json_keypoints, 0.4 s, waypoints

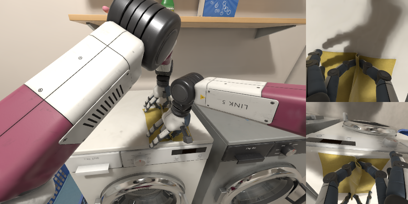R 602 219 869, 13 23 -97, -83 56 2, 1, tips 0 -11 144, 23 85 142, 0 8 145, -23 84 142. L 758 378 870, 12 12 -98, 73 -68 1, 1, tips 0 12 143, 23 -88 140, 0 -7 145, -23 -88 140. Camera 290 57 1210, 68 55 -48, 63 -78 0
{"right": {"points": [586.3, 191.8, 985.1, 610.4, 213.1, 869.0, 592.8, 224.9, 869.5], "thumb": [0.0, -11.2, 143.6], "index": [23.0, 84.7, 142.2], "middle": [0.0, 7.7, 144.6], "ring": [-23.0, 84.2, 142.1]}, "left": {"points": [743.4, 362.8, 988.0, 765.8, 370.5, 869.9, 750.6, 384.7, 869.8], "thumb": [0.0, 11.6, 143.5], "index": [23.0, -87.8, 139.6], "middle": [0.0, -6.9, 144.7], "ring": [-23.0, -88.4, 139.9]}}

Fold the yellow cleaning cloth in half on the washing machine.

{"right": {"points": [586.0, 192.2, 985.2, 615.3, 209.4, 869.1, 589.3, 226.9, 869.4], "thumb": [0.0, -16.3, 144.9], "index": [23.0, 100.4, 131.5], "middle": [0.0, 14.7, 146.7], "ring": [-23.0, 100.0, 131.5]}, "left": {"points": [743.5, 362.9, 987.2, 765.5, 370.8, 869.0, 750.9, 384.5, 868.9], "thumb": [0.0, 10.2, 143.0], "index": [23.0, -87.9, 139.5], "middle": [0.0, -5.9, 144.4], "ring": [-23.0, -88.3, 140.0]}}
